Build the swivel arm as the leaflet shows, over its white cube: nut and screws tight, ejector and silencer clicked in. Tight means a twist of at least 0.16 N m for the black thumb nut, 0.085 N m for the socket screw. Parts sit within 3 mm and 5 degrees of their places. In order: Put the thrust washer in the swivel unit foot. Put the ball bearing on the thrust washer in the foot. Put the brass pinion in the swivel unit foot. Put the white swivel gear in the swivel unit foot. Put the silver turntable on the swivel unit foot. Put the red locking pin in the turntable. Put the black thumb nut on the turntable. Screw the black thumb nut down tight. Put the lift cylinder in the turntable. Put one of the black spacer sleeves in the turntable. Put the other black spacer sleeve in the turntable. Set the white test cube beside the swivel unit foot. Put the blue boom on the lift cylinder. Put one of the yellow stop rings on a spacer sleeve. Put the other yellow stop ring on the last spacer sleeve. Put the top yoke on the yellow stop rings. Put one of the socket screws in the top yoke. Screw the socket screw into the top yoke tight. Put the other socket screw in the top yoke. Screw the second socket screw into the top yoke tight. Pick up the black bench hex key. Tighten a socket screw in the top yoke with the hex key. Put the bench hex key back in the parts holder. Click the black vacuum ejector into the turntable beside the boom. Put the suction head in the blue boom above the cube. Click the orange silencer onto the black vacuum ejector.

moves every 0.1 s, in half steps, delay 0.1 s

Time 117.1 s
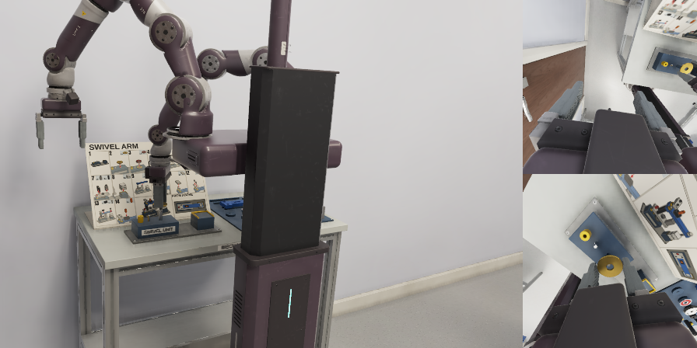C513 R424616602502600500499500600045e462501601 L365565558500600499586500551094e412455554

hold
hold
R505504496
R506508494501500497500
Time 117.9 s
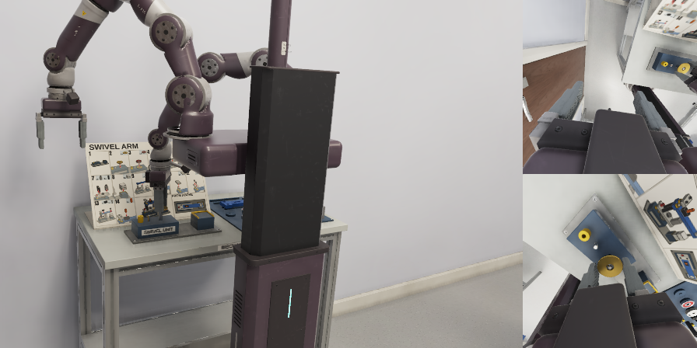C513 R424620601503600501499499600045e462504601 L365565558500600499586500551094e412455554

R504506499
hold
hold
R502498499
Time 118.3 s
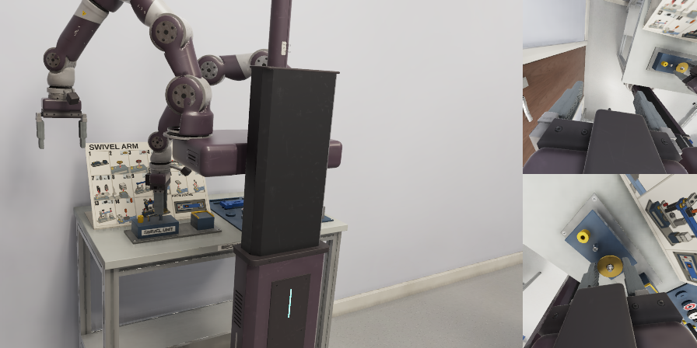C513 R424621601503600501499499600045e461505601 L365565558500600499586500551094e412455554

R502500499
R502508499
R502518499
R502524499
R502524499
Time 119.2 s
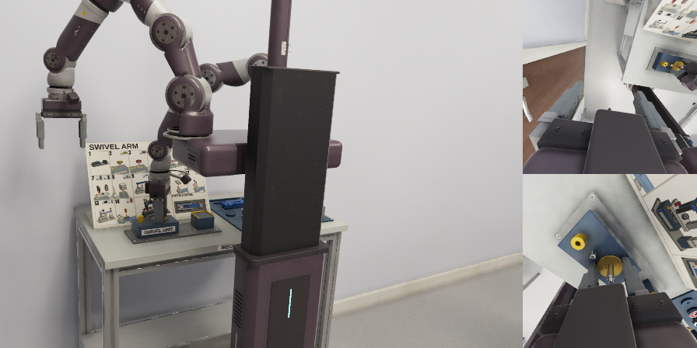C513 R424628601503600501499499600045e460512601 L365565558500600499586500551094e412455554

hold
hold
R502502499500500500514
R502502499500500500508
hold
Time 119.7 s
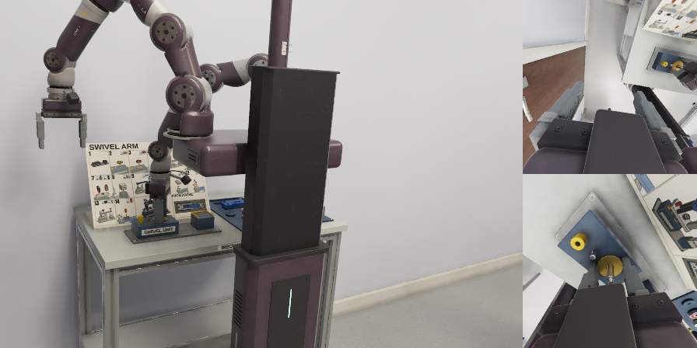C513 R424628601502600500498500600045e460512601 L366565558500600499586500551094e412455554

hold
R503492501
R503476501
R504456501
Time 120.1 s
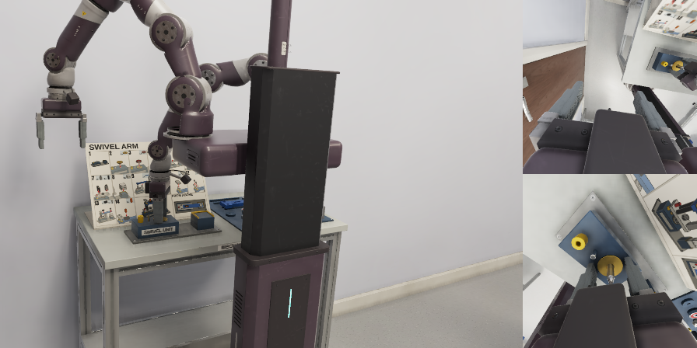C513 R424626601502600500498500600053e460510601 L365565558500600499586500551094e412455554

R504442499
R522444514500492500500
R551458544498480501500
R574474567498470501500
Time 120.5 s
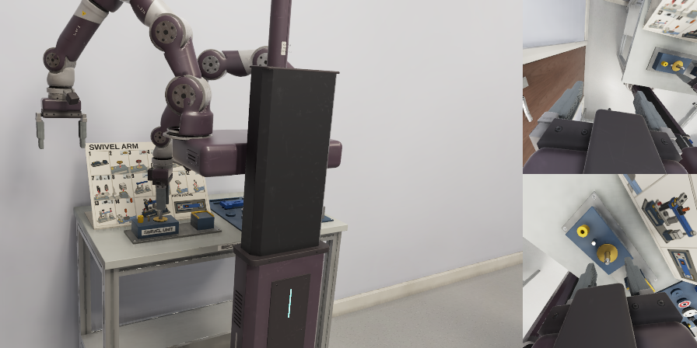C513 R429615605501600500491500600053e464498604 L365565558500600499586500551094e412455554

R585484574500466500500
R586486576500464500500
R585486574500464500500
R585488574502466499500
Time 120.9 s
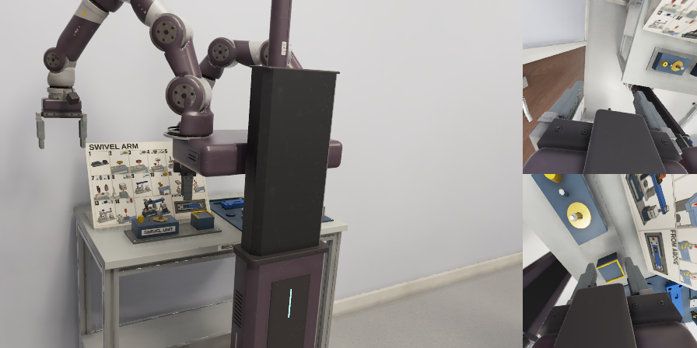C513 R447612622500600499465501594053e472490616 L366565558500600499586500551094e412455554

R586488576502466499500
R588488576502464499500
R588486577502464499500
R586486576502464499500
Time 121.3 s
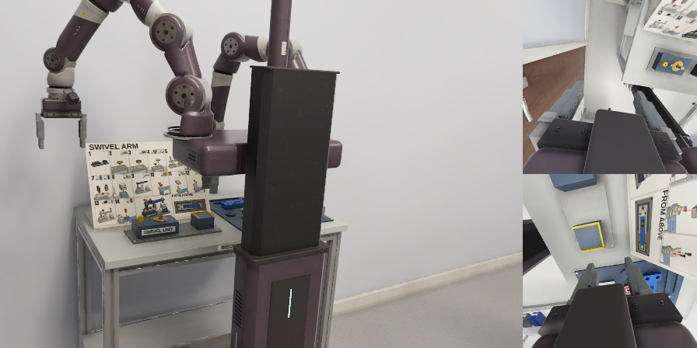C513 R464609639500600500442500581053e482485630 L365565558500600499586500551094e412455554

R586488576502464499500
R586488576501464497500
R586488578501466497500
R585496574501466497500
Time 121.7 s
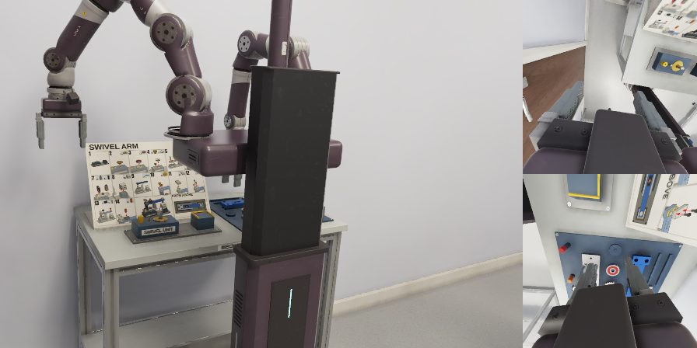C513 R482607656500600500422500563053e495482643 L365565558500600499586500551094e412455554

R579510570502468499500
R561530553502476499500
R532556525
R509574507
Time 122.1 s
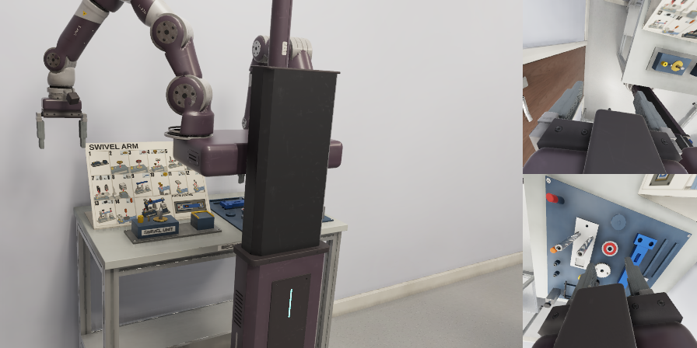C513 R494612666500600500413500549053e503485651 L366565558500600499586500551094e412455554

R503578501
R502570499
R502558499
R502538499
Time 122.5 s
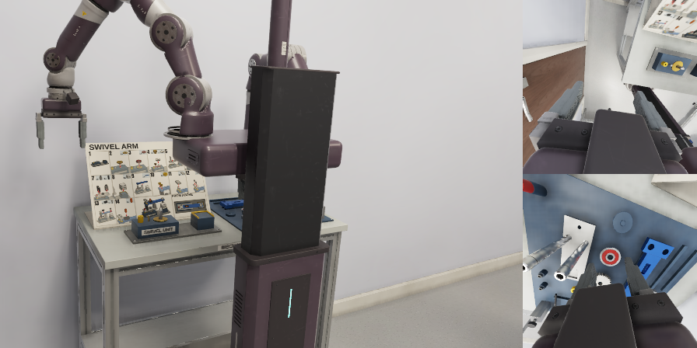C513 R494628667501600500413501549053e501500657 L365565558500600499586500551094e412455554

R502518499
hold
R502498499500498500500
hold
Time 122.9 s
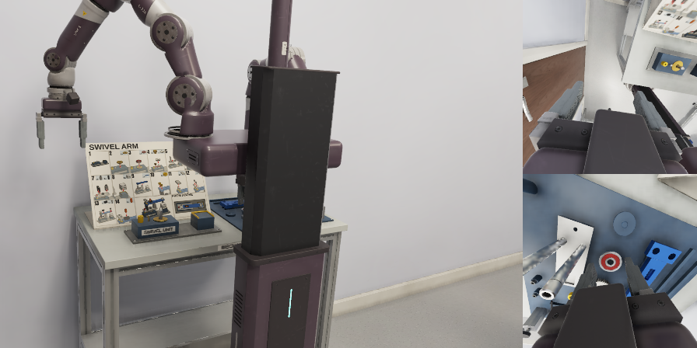C513 R494631666500600500413500549053e500505657 L366565558500600499586500551094e412455554

hold
hold
R502510499
R502522499
R502526499e503528497 Le500498500
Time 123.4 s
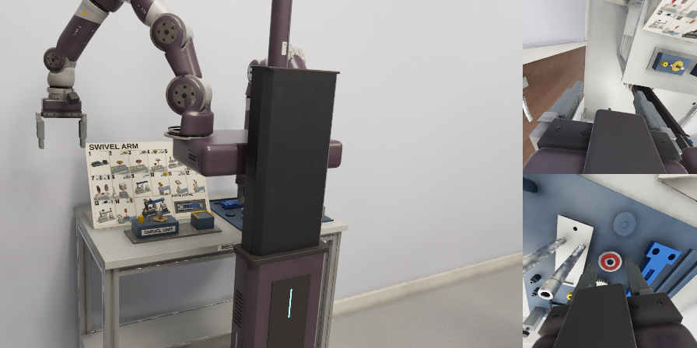C513 R494632667500600500412500548053e500506658 L366565558500600499586500551094e412455554

R502522499e503524497
R502512499e503514497 Le500500500
R502504499
hold
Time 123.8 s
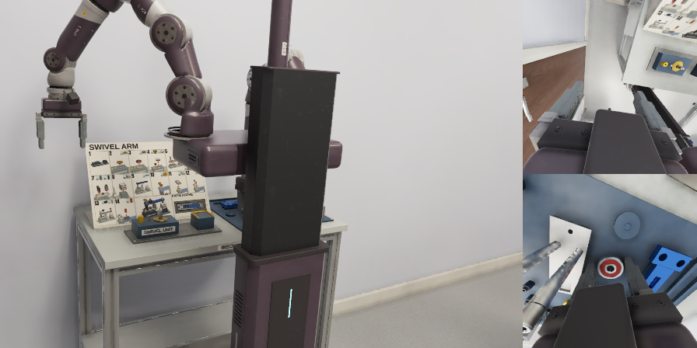C513 R494637667501600500413501548053e500511657 L365565558500600499586500551094e412455554

R502500499501500502487
hold
hold
hold
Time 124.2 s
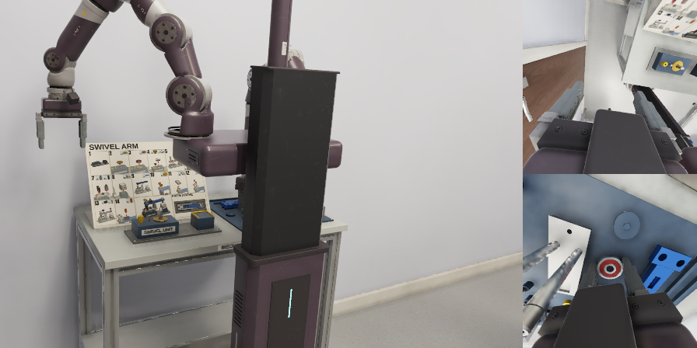C513 R494637667500600500413500548045e500511657 L365565558500600499586500551094e412455554

Re502500493
R502498499500500500495e504502494 Le500498500
hold
hold
hold
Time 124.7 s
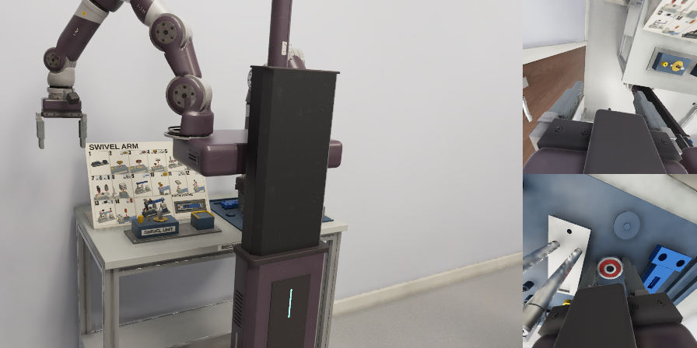C513 R494637667500600500413500548045e501511656 L366565558500600499586500551094e412455554

R502468499
R502434499
R503414497
R503406497
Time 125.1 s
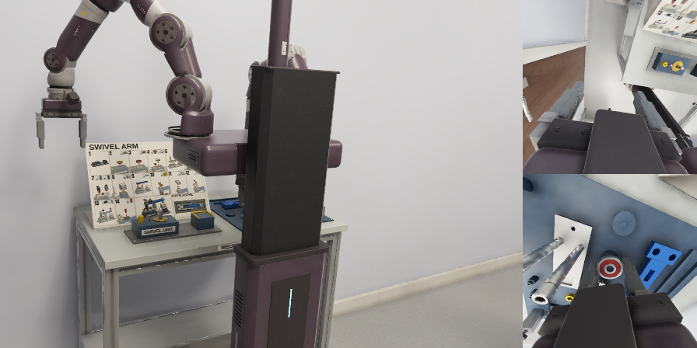C513 R494630667500600501413499548045e502504655 L365565558500600499586500551094e412455554

R502400499
R495406493497502499500
R467440467497508499500
R437476439498514501500
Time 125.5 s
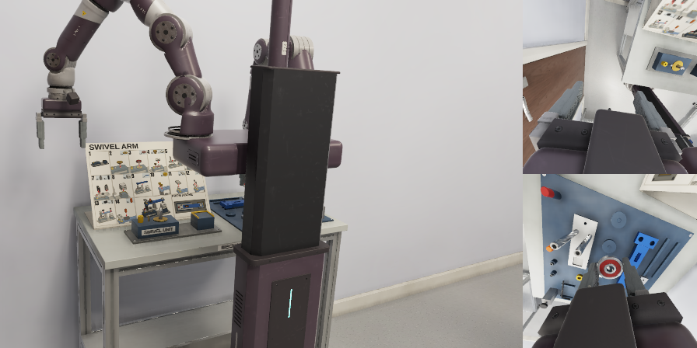C513 R493610666500600501413499549045e505486649 L366565558500600499586500551094e412455554

R419496426498516501500
R416504421498518501500
R415506419498518501500
R417506419499518503500
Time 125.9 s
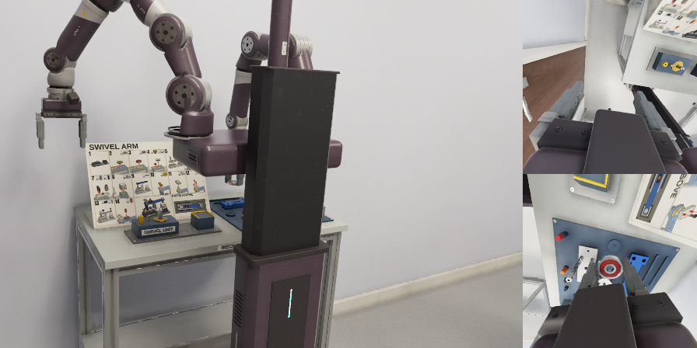C513 R478608652501600501419501559045e493484638 L365565558500600499586500551094e412455554

R417506419499518503500
R417506421498518501500
R417506421498518501500
R415504419499518503500
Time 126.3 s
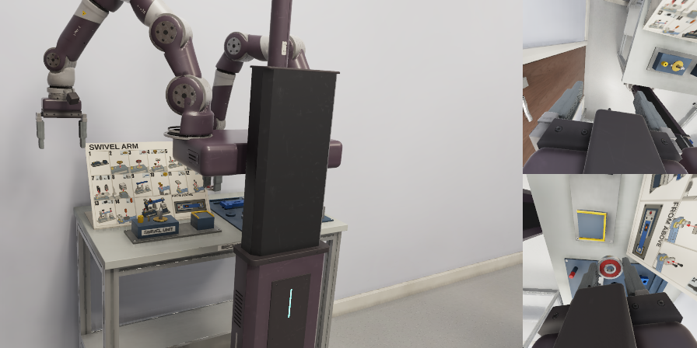C513 R457609633502600501429501571045e478487621 L366565558500600499586501551094e412455554

R415506419499518503500
R417506419498518501500
R417506421498518501500
R420506422499518503500
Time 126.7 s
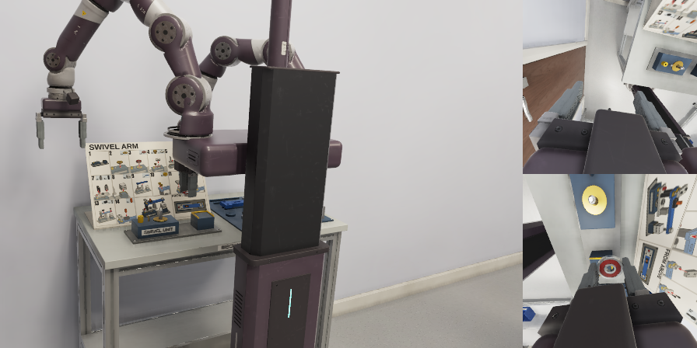C513 R439611615502600501440501580045e469493609 L365565558500600499586500551094e412455554

R429514429499516503500
R442520444498512501500
R468522469
R490518489501502502500
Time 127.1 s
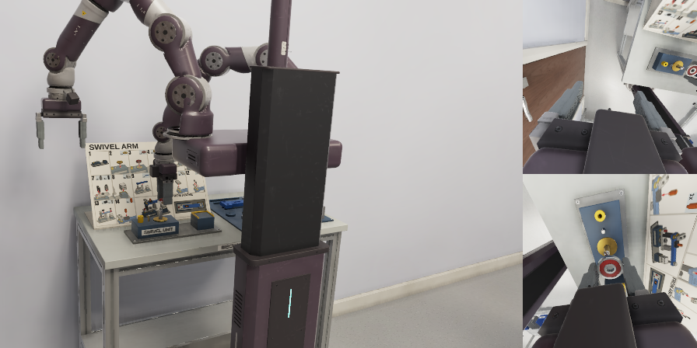C513 R426614602502600500448501585045e464500602 L365565558500600499586500551094e412455554

hold
hold
hold
hold
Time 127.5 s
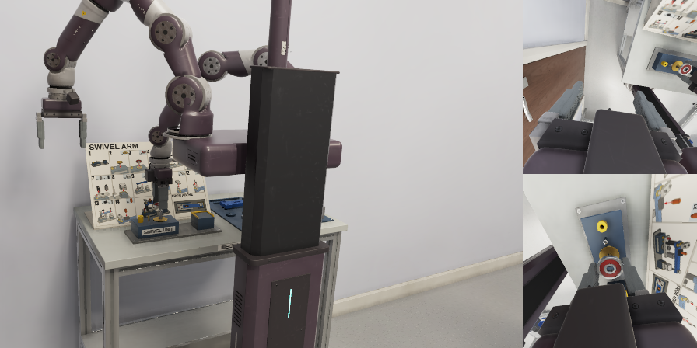C513 R424617601502600500449500586045e463502601 L366565558500600499586500551094e412455554

R504504499
R506510498
R504512499498500501500
R502512499
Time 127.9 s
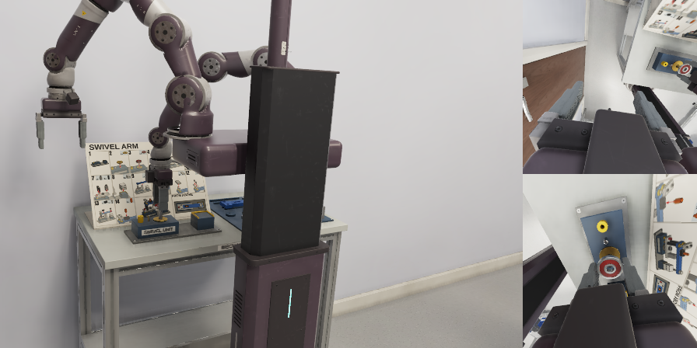C513 R424618601502600500449501586045e463504601 L365565558500600499586500551094e412455554

R502512499
R504510499
R504506499501500502504
hold
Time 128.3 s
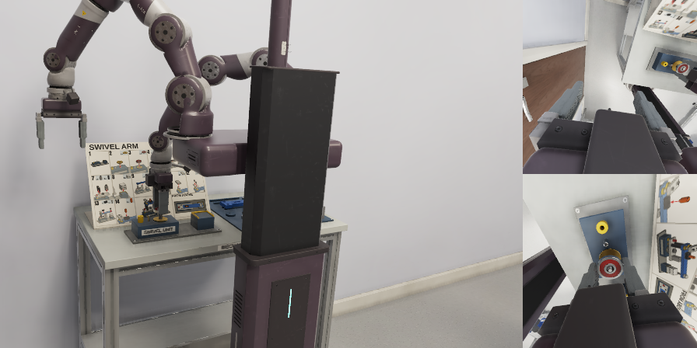C513 R424621601502600500449501586045e462506601 L365565558500600499586500551094e412455554

hold
R502496499
hold
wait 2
R502512499
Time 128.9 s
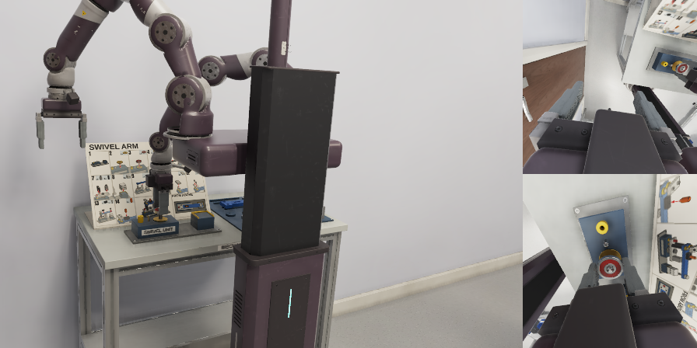C513 R424621601501600500449501586045e463506601 L365565558500600499586500551094e412455554

R502526499
R502528499
R502524499
R502514499
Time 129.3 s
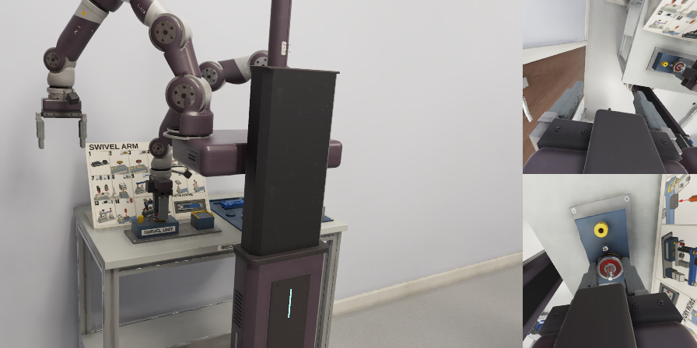C513 R424627601501600500449501586045e461511601 L365565558500600499586500551094e412455554

hold
hold
hold
R504502499500500500514
R504502499500500500508
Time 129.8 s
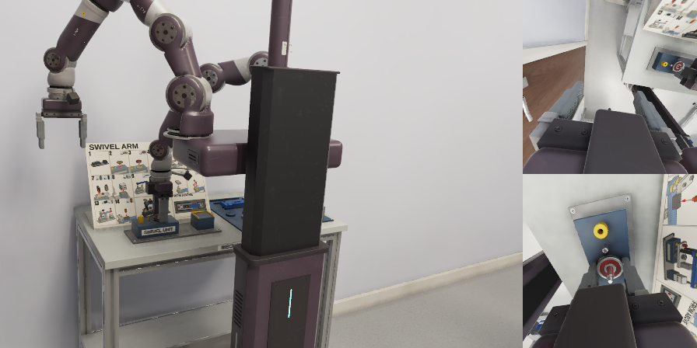C513 R424627601501600500448501586045e461511601 L366565558500600499586500551094e412455554

hold
hold
R503496501
R503482501
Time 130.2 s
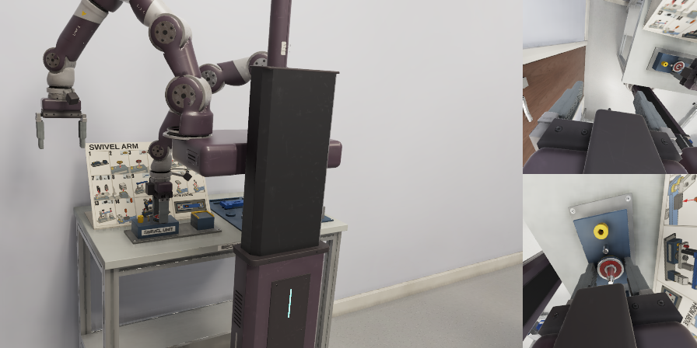C513 R424628601501600500448501586053e461512601 L365565558500600499586500551094e412455554

R502466499
R502450499
R508442506
R529454534
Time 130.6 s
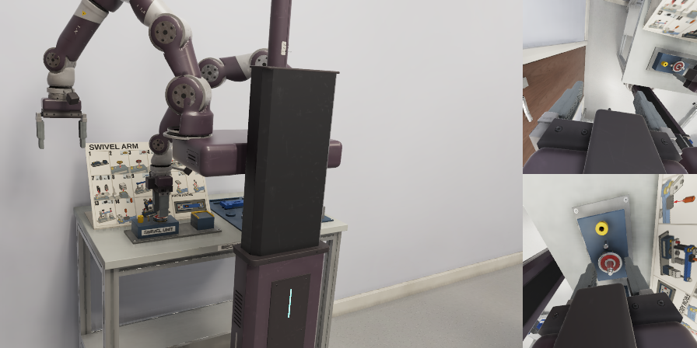C513 R424620601501600500448501586053e463503601 L365565558500600499586500551094e412455554

R553472566500502500484
R565486583500504500500
R569490588
R569494588501502497500
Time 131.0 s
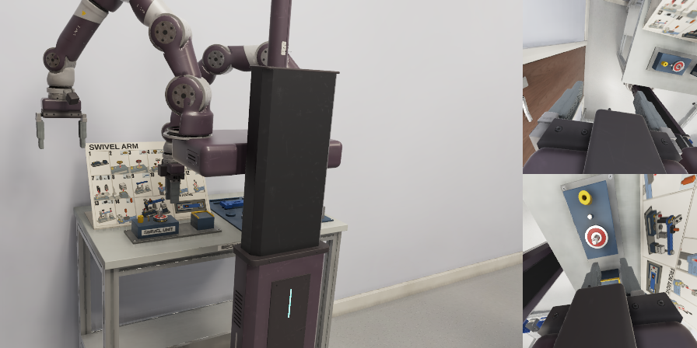C513 R435614616500600499450501587037e469495613 L366565558500600499586500551094e412455554

R571494590501504497500
R571494588
R569494588502502499500
R569494588502502499500
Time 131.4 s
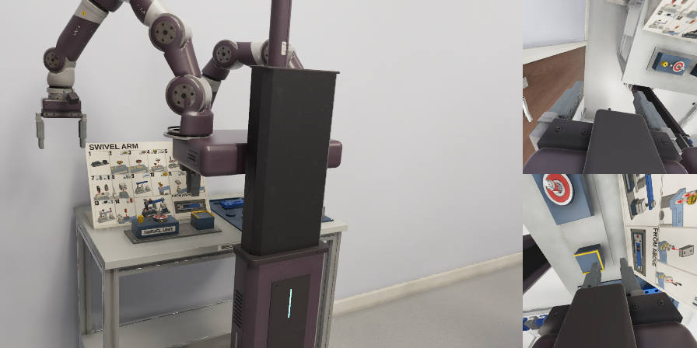C513 R448613633501600499452501587037e475492623 L365565558500600499586500551094e412455554

R569494588502502499500
R569496590502504499500
R569500590
R569506588502502499500
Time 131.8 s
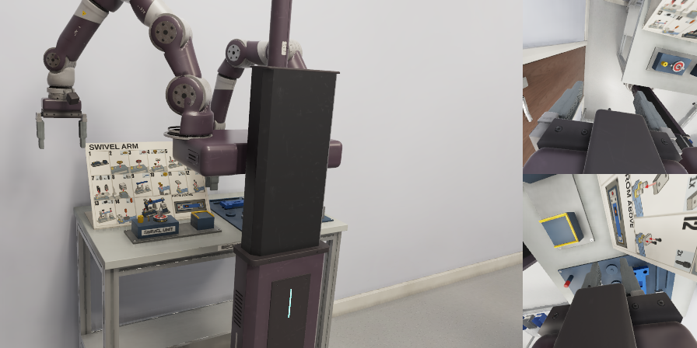C513 R463612655500600499454501589037e487491640 L365565558500600499586500551094e412455554

R569512588502502499500
R569516590502504499500
R569520588
R568522586502502499500
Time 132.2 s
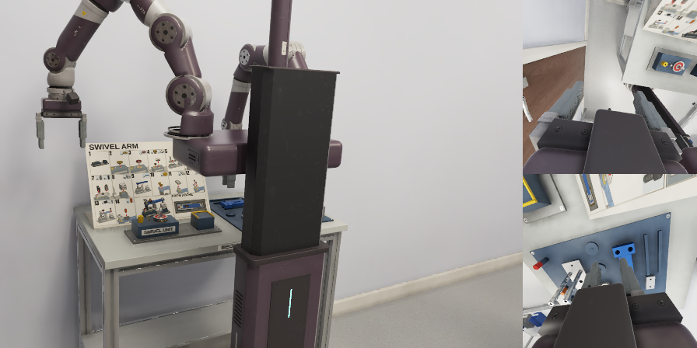C513 R476615672500600499455501589037e494494650 L365565558500600499586500551094e412455554

R569520588502502499500
R569520588502504499500
R568522586
R569522588504502499500
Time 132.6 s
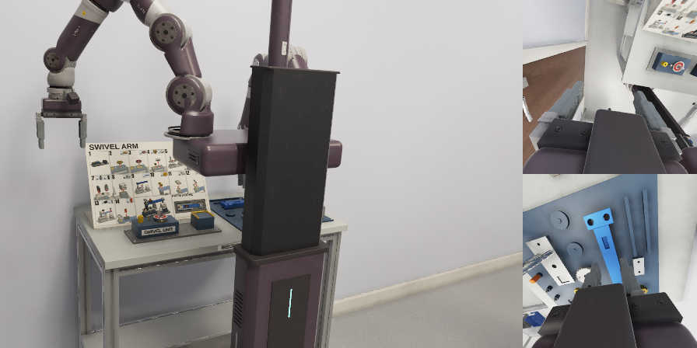C513 R490619691500600499457501590037e505501661 L366565558500600499586500551094e412455554

R569520588504502499500
R569520588502504499500
R566522585
R558528575
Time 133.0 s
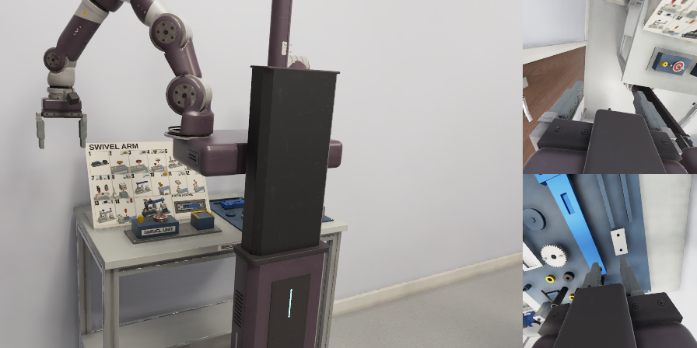C513 R506625712500600499459501591037e518515672 L366565558500600499586500551094e412455554

R548532560504502499500
R526526533
R510516511
hold
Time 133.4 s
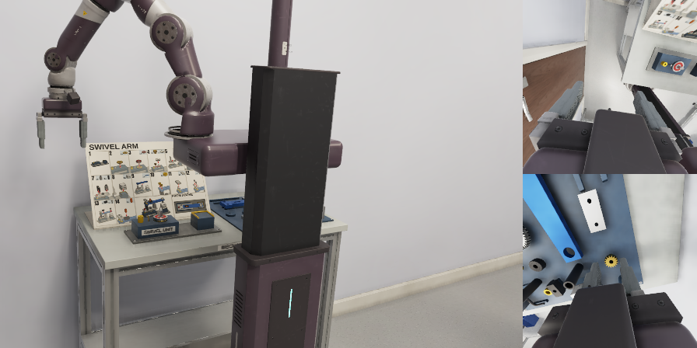C513 R513630723500600499460501592037e522524674 L366565558500600499586500551094e412455554

hold
hold
L502498499
R500500500500498500500
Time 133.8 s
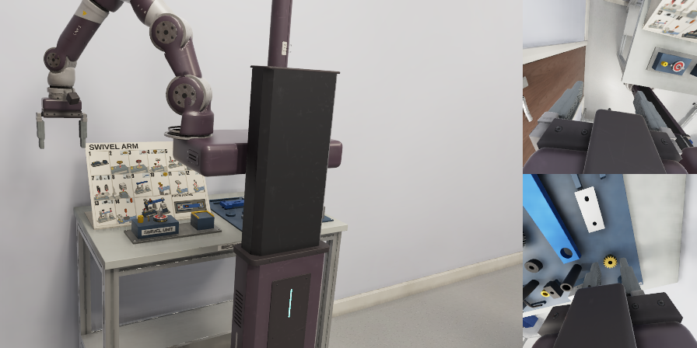C513 R513631723500600500460500592037e523525674 L366565558500600499586500551094e412455554

R499504498501484502500
R497510497501472502500
R499522496500480500500
R500528500
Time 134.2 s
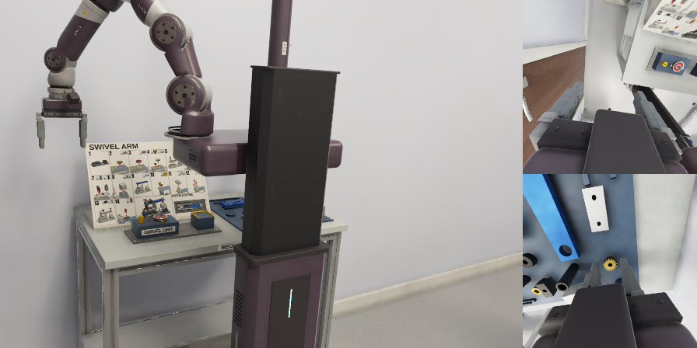C513 R513634723500600500448500585037e522528674 L366565558500600499586500551094e412455554

R502520499
hold
hold
R499498498500500500481
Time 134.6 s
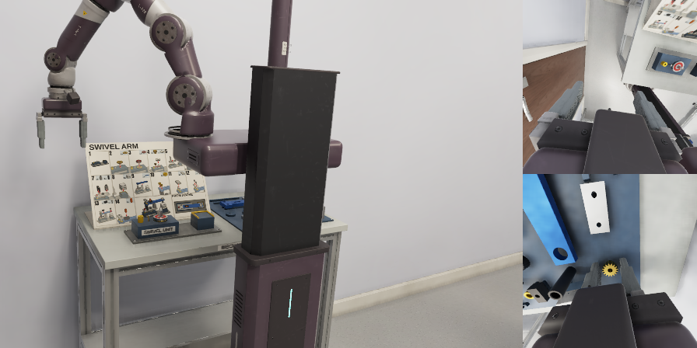C513 R513637723500600500448500585037e522531674 L366565558500600499586500551094e412455554

hold
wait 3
R502498499500500500495
hold
hold
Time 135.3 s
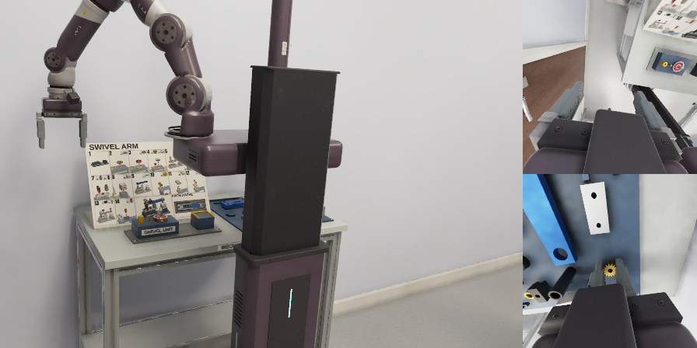C513 R513637723500600500448500585023e522531674 L366565558500600499586500551094e412455554

hold
R501484497
R497468492
R479462471
R460464444500500500500
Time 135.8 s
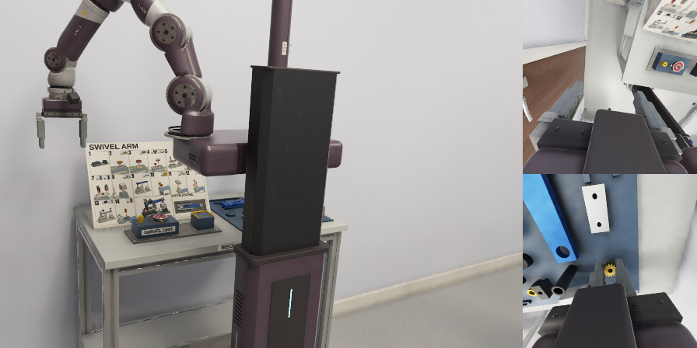C513 R512633722500600500448500585023e521524673 L366565558500600499586501551094e412455554

R445468426
R437472416
R434474415
R434474413
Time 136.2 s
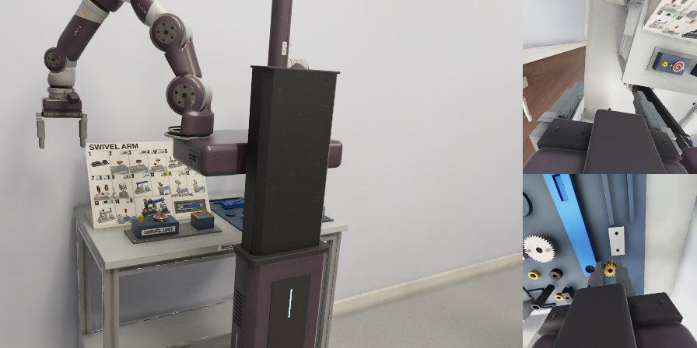C513 R502627708500600501448499585023e514513669 L366565558500600499586500551094e412455554

R434474415
R436476414
R436476414
R434476415
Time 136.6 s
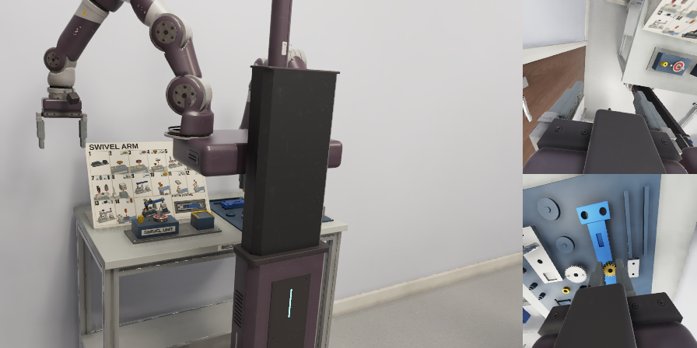C513 R487622690500600501448499585023e503503661 L366565558500600499586500551094e412455554

R434474413
R434476415
R436480414
R434482415
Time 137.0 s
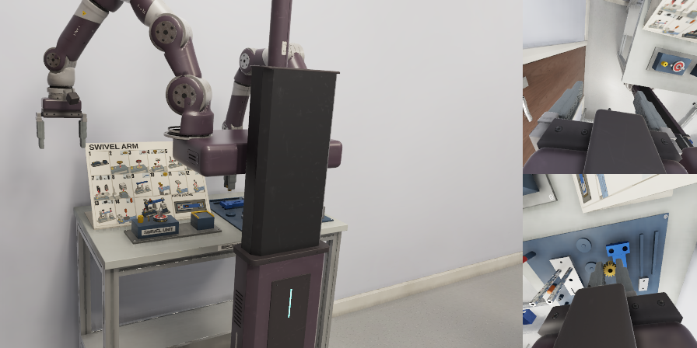C513 R473616671501600501448499585023e492495649 L365565558500600499586500551094e412455554

R434486413
R434490413
R434494413
R434496413
